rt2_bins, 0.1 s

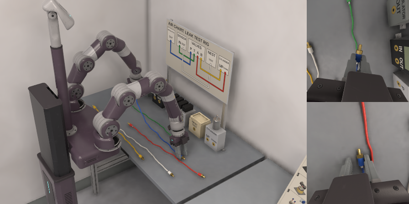R 447 -279 16, 3 -26 -96, -100 -7 -1, 32. L 478 236 117, 10 24 -96, 93 -36 1, 13. Base. Camera -612 -1555 1438, 47 69 -55, 83 -56 0

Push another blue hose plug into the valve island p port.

0 126 128 128 128 128 128 168 128 128 128 128 128 128 254 128 128 128
